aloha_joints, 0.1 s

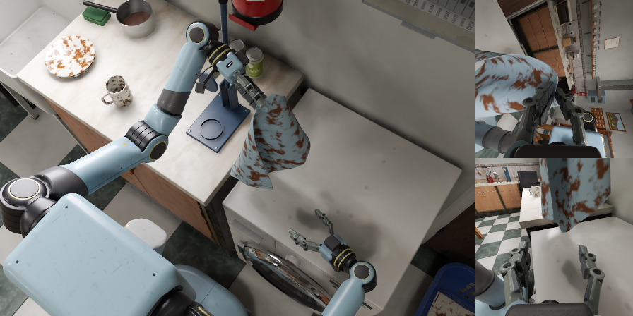R joints 5 33 86 106 -78 -86, 448 -248 132, 25 93 -28, 96 -26 0, 83. L joints 61 -8 69 76 -109 21, 550 -34 464, -21 -92 -33, -33 -25 91, 3. Torso joints 552. Camera 66 -386 1432, 31 30 -90, 58 -81 -7
[1.061, -0.132, 1.203, 1.320, -1.899, 0.364, 0.03, 0.084, 0.582, 1.492, 1.854, -1.360, -1.496, 0.80, 0.552]

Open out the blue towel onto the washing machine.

[1.061, -0.132, 1.203, 1.321, -1.899, 0.364, 0.05, 0.084, 0.582, 1.492, 1.854, -1.360, -1.496, 0.80, 0.552]
